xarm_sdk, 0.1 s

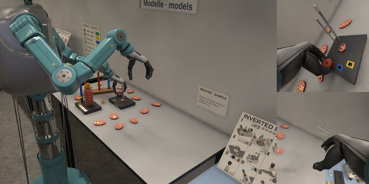R 501 -328 360, 1 0 -100, 100 0 1, 65, tips 15 7 125, 21 87 126, 4 87 125. L 501 186 57, 3 0 -100, -99 17 -3, 31, tips 15 -19 125, 21 -65 126, 4 -65 126. Base. Camera 216 -1343 750, 24 88 -41, 96 -26 0
right.set_servo_cartesian([500.8, -327.7, 359.8, 179.7, -0.2, 90.0])
right.set_gripper_position(579)
right.move_thumb(15.0, 6.6, 124.7)
right.move_index(21.5, 87.0, 125.7)
right.move_middle(3.8, 87.0, 125.4)
left.set_servo_cartesian([501.3, 186.0, 57.0, -178.2, 0.2, -99.6])
left.set_gripper_position(278)
left.move_thumb(15.0, -18.9, 124.7)
left.move_index(21.1, -65.2, 125.7)
left.move_middle(3.9, -65.4, 125.6)
base.move(0.0, 0.0, 0.0)

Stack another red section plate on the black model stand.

right.set_servo_cartesian([500.7, -327.7, 359.7, 179.7, -0.2, 90.0])
right.set_gripper_position(582)
right.move_thumb(15.2, 7.3, 124.6)
right.move_index(21.4, 87.2, 125.7)
right.move_middle(3.8, 87.2, 125.4)
left.set_servo_cartesian([501.3, 186.0, 63.0, -178.2, 0.2, -99.6])
left.set_gripper_position(145)
left.move_thumb(15.8, -28.5, 123.5)
left.move_index(20.8, -59.5, 124.4)
left.move_middle(4.1, -61.7, 124.4)
base.move(-0.1, 0.2, 0.0)
